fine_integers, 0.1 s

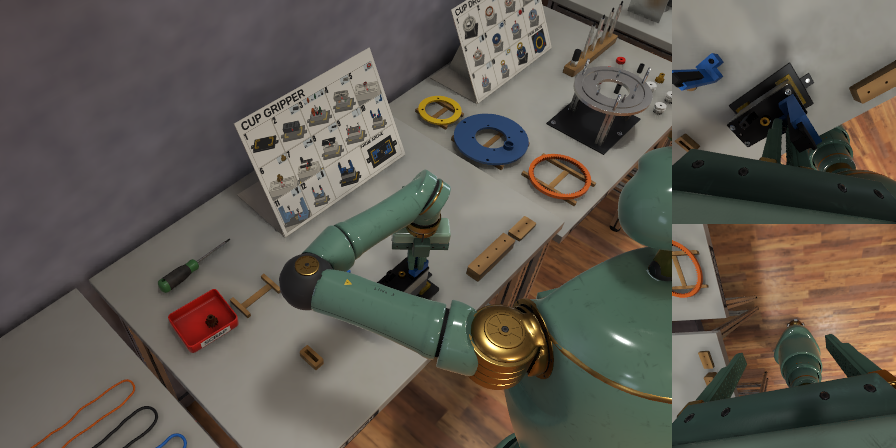R 330 -360 233, 0 0 -100, -77 -64 0, 110. L 398 235 123, 0 0 -100, -28 -96 0, 8. Base. Camera -325 598 1184, 62 -17 -76, -26 -97 0
32975,-35969,23262,-28475,13257,50,11000,39828,23505,12307,31068,-4406,-33,792,0,0,0

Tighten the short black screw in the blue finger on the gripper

32992,-35961,23257,-28476,13257,61,11000,39741,23540,12269,29225,-11407,83,0,-10,4,2
